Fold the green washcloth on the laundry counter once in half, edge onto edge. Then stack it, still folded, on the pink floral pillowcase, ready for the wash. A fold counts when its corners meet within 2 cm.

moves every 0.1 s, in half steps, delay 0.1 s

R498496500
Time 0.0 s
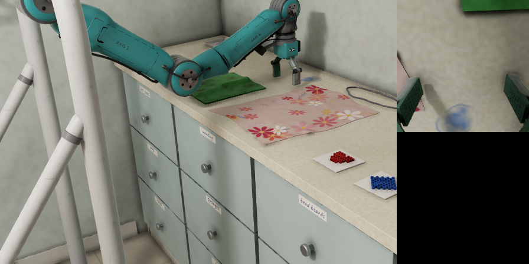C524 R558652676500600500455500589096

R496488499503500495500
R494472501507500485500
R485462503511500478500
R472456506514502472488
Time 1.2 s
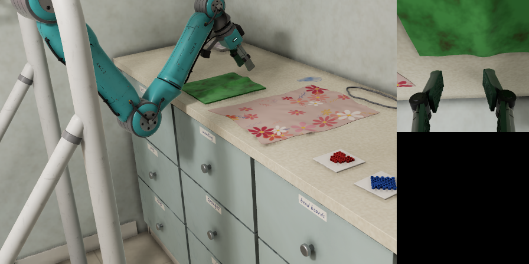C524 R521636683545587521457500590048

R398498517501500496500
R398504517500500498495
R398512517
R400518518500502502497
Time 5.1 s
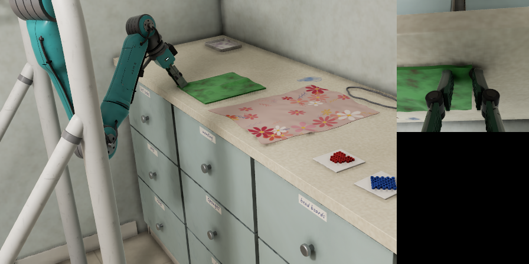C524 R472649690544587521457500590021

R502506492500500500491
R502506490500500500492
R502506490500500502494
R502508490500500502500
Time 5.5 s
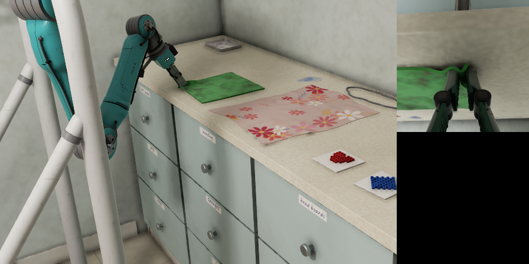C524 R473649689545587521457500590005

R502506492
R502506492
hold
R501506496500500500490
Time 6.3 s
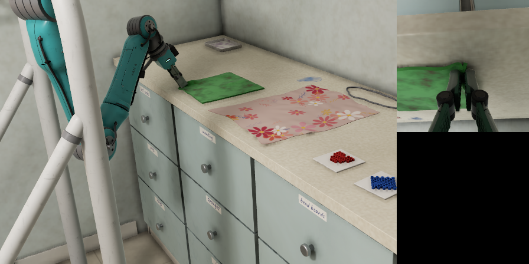C524 R473649688544587522457499590004

R512434472517494497500
R517430459526492503500
R521438447531488509500
R525452442530486511500
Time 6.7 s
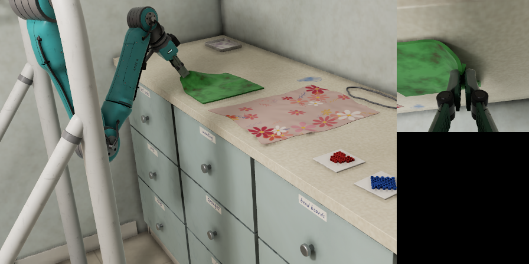C524 R477635680542583537452486587004

R523466439528488512500
R519476447522490511500
R511486470513494507500
R504496491
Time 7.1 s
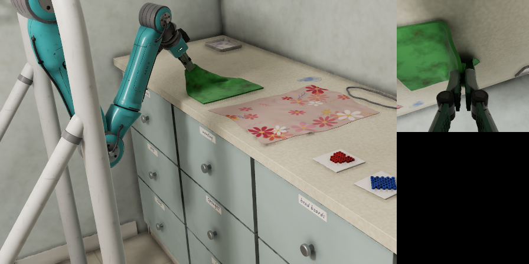C524 R482629669531577555447466578004

hold
R498498500
hold
hold
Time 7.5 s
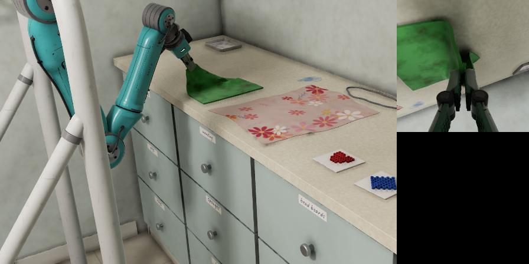C524 R482629668531577556447465578004

hold
R507502475509492506500
R516508452516486514500
R520516443518484520500
R520528445520484523500
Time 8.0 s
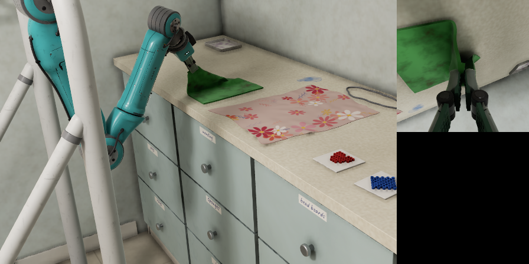C524 R485630662521575563445456571004

R519546451520488521500
R515560460519492516500
R508560473514494509500
R503550484509496504500
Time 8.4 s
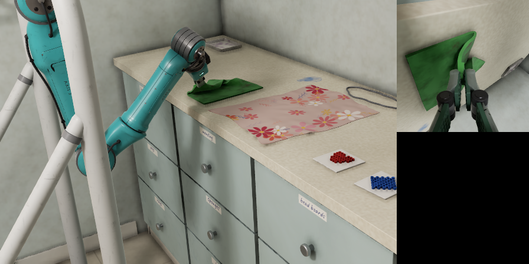C524 R489641652505566575447438558004

R501528494
R500508498502500500500
R498498500
hold
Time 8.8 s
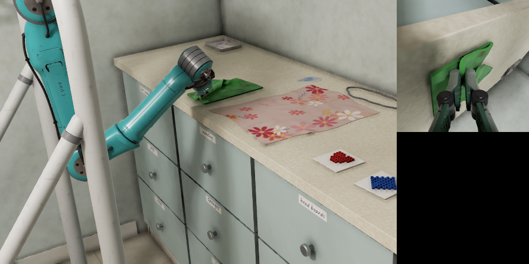C524 R489647651503564577447436555004

R498496500
hold
hold
R498496500
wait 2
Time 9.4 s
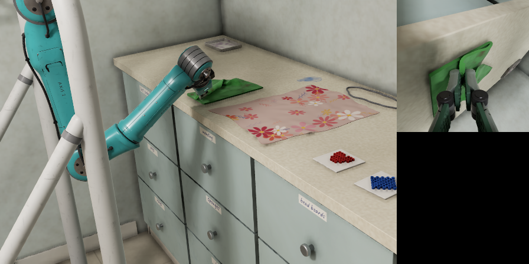C524 R489647651503564577447436555004

hold
R500496500500500500521
R500494500500500500532
R498492498
R499490496
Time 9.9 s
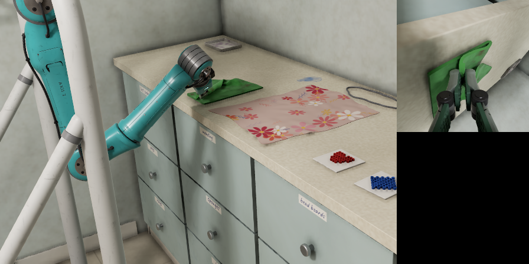C524 R489646651503564577447436556004

R501484494
R504480493498500500500
R501470494492504498500
R498462498485508495500
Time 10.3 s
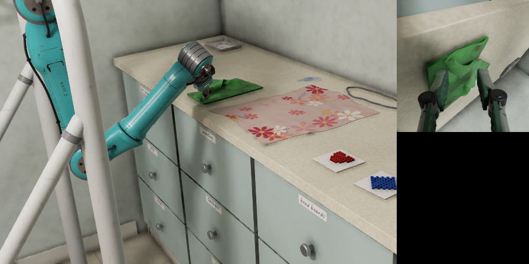C524 R490643650504565576447437557036

R501462506481510486500
R503466517479510481500
R504468538478508479500
R506472560478506477500
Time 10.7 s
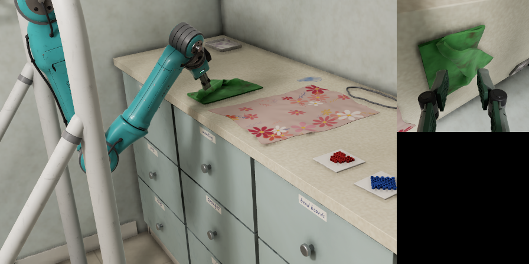C524 R491635653517574565446452569036

R508478577480502479500
R509482584481500482500
R510490586479500483500
R512500586477498483500
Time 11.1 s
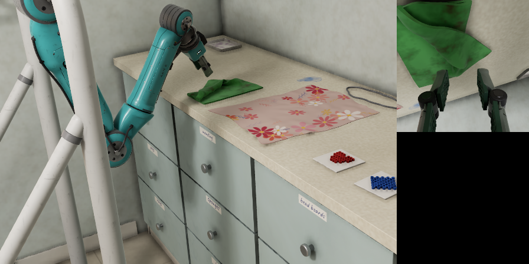C524 R493631670530580552441473576036

R512512586476496487500
R511524582475496493500
R512538570474498497500
R510546557477500501500
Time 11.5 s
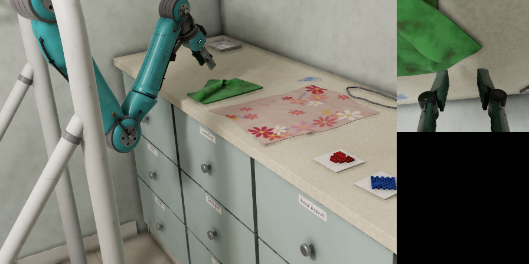C524 R496635689535586536438493578036

R506544538483502505500
R502538519491502506500
R501520506
R500504498500500502500
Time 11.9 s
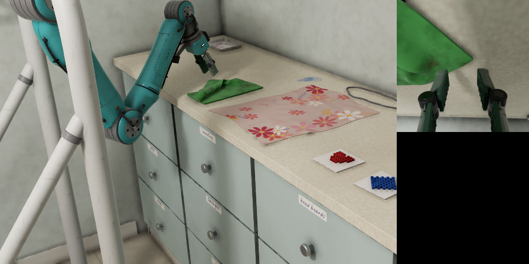C524 R497644697533591525439500579036

hold
R498498498
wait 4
R498498498
hold
hold
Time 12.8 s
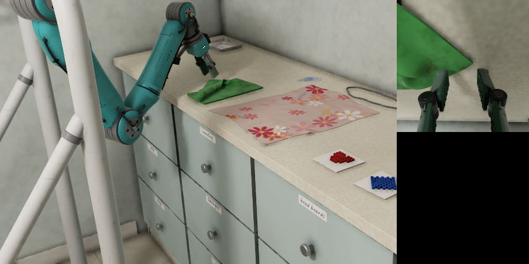C524 R497645696532591525439500579036

R498510498498500500500
R499522496498500502500
R497524497
R498518498500500500491
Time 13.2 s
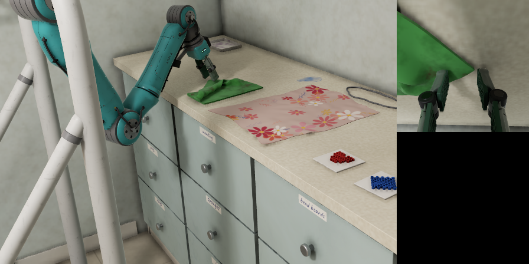C524 R497649696531592524439500579036

R498508498
R499504496500500500482
R501504494
R504502493500500502473
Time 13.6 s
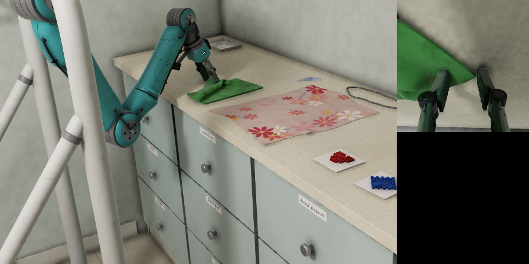C524 R497649695532592524439501579031

R504502493
R504504493502500500492
R504504493
R504504491500500500495
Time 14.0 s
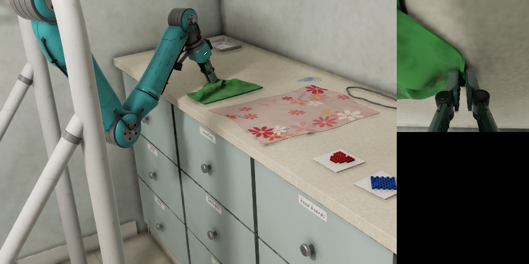C524 R498649694532591525439500579006

R504502491
R504502493
hold
hold
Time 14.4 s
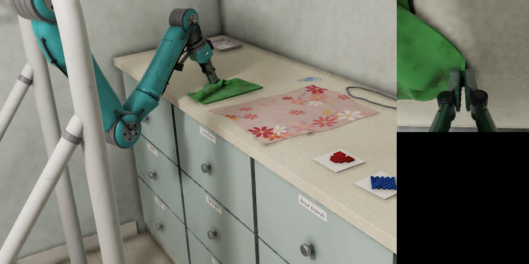C524 R499649693532592524439500579003

hold
R503478495504500501500
R510452490508498500500
R522434482516494499500
R534428473522490501500
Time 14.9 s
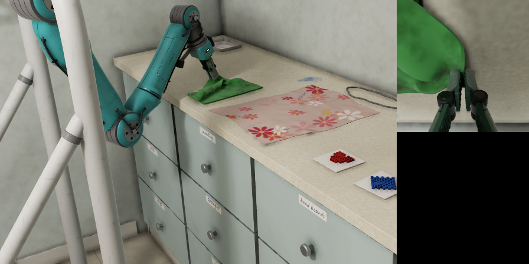C524 R501643692532590529438497578003

R547434463526488503500
R556446457527488508500
R561464452524486511500
R564482450521486515500
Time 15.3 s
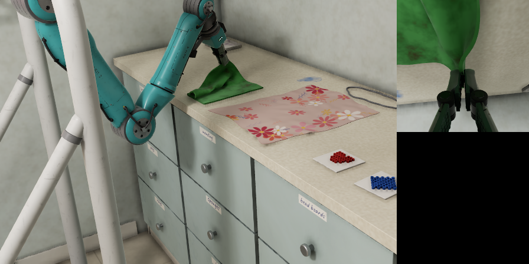C524 R512630683525584548432480570003

R562508450518488520500
R557530451513488523500
R548552459509490524500
R535564469508492522500
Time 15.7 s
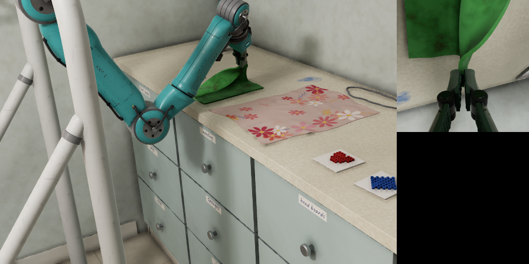C524 R526634673506580560430461560003

R521564480505496515500
R508552490505498507500
R501528496
R498506498
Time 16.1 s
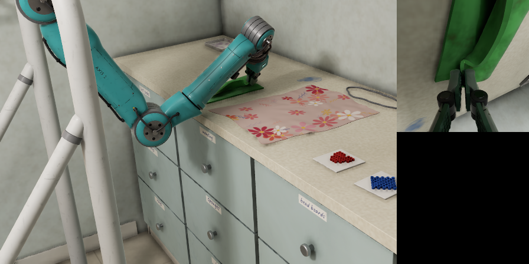C524 R530647669495578563433451556003

hold
hold
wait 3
R498496502
hold
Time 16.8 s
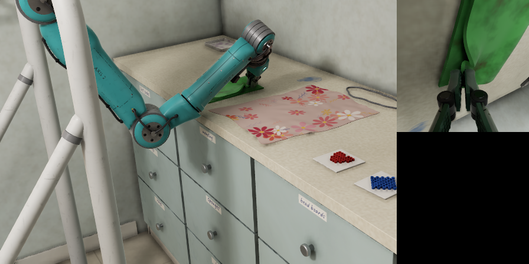C524 R530647669496578563433451556003

hold
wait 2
R498496500500500500522
R500494500500500500533
R500492500
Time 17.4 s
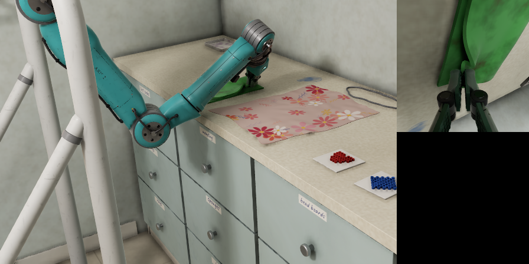C524 R530647669496578563433452556003

R500488498
R505484497
R507480497500500500528
R502476502493506496500
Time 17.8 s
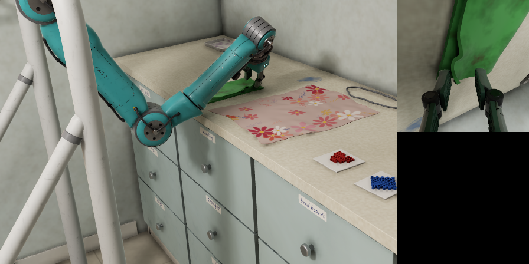C524 R532644669496578563433452556041

R496476509484514490500
R492480519477518485500
R491488523475520484500
R488494526473520484500
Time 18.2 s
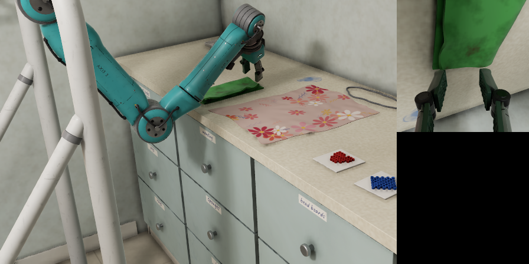C524 R531640673511586549437468571041

R486496528473520484503
R485496532475520484500
R485498534475520484500
R486498530478518487500
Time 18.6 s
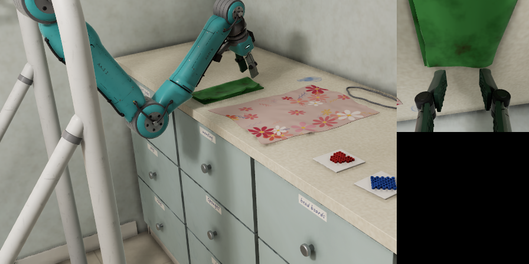C524 R528640680528592528447490584044

R487496524484514490500
R493496513491508494500
hold
hold
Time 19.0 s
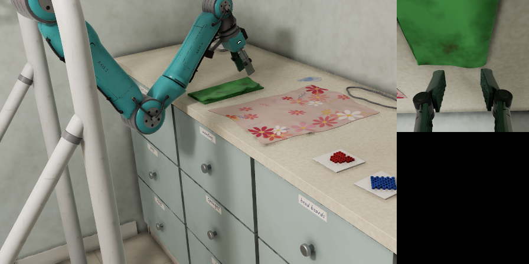C524 R526640683534592519452500588044

hold
hold
R498498498
hold
R498498498
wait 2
R507504487498500502500
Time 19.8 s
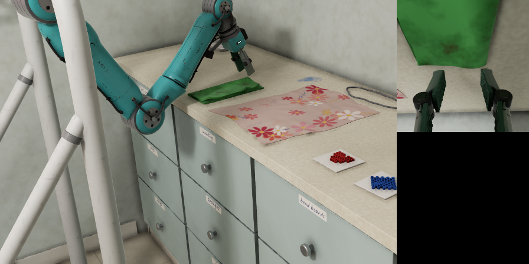C524 R526640683533592519452499588044

R515512477497500503500
R520518476497500505500
R521522480497500505500
R521522486496500507500
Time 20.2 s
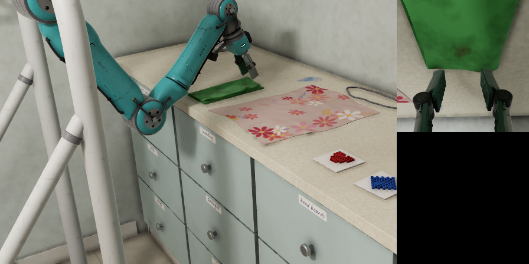C524 R530644679530594517452500588044

R521522490494500509500
R515518495
R511514498500500502500
R504508499
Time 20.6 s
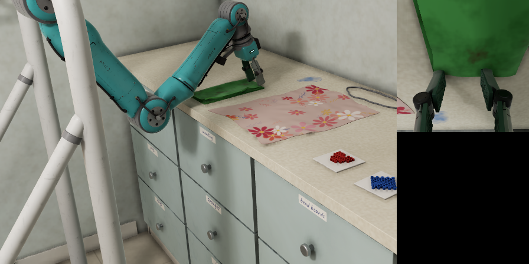C524 R534649677526596514452500588044

R500502498
R498488500500500498500
R495474503501500496500
R485470511503500495500
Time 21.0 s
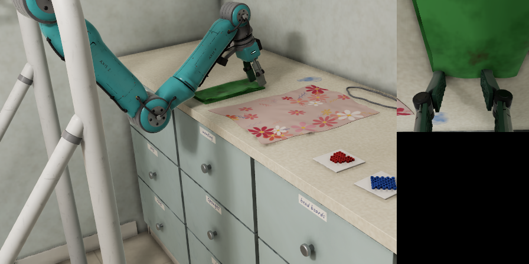C524 R534647677526595514452500588044

R476472517504500493500
R471482520504500493500
R471490520
R481496510500500498500
